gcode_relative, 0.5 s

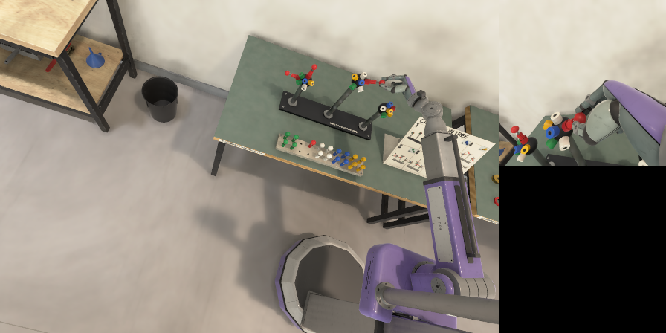R 776 374 1103, 11 84 -53, 99 -5 13, 16, tips 16 31 122, 23 60 122, 8 63 122, -8 28 64, -17 31 57. Base. Camera -173 861 1960, 38 -7 -92, 31 -93 20

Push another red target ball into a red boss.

G91 G1 X0.1 Y-0.4 Z0.1 A0.0 B0.0 C0.0 S19.6
M100 (thumb) -2.4 -33.4 14.8
M100 (index) 1.3 13.6 3.2
M100 (middle) 3.0 20.4 9.3
M100 (ring) 0.2 -0.1 0.5
M100 (little) -0.4 0.1 -1.4
